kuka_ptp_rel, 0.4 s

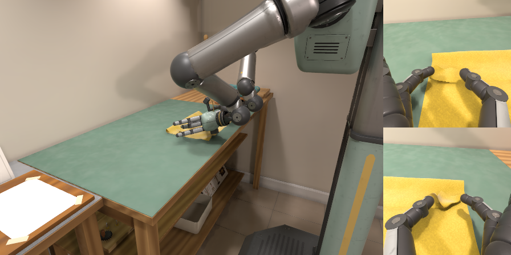R joints 73 20 -132 112 -52 -104 -96, 509 -124 856, 95 -4 -32, 0 -99 14, 43, tips 0 -31 145, 23 100 131, 0 30 146, -23 100 132. L joints 63 18 -117 107 -68 -107 -93, 511 83 856, 95 4 -31, -1 -99 -14, 41, tips 0 30 145, 23 -98 133, 0 -29 146, -23 -100 131. Torso joints 774. Base. Camera 42 884 1207, 46 -81 -36, -87 -49 -1

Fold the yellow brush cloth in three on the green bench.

R: PTP_REL {A1 -0.77, A2 1.27, A3 0.39, A4 1.70, A5 0.16, A6 -1.73, A7 -0.84}
R: GRIP(42.0)
R: SET_thumb({thumb_x 0.0, thumb_y 1.2, thumb_z -0.1})
L: PTP_REL {A1 -1.13, A2 1.38, A3 0.85, A4 1.89, A5 0.48, A6 -1.58, A7 -1.53}
L: GRIP(42.2)
L: SET_index({index_x 0.0, index_y -1.8, index_z -2.5})
L: SET_ring({ring_x 0.0, ring_y -0.8, ring_z -1.4})
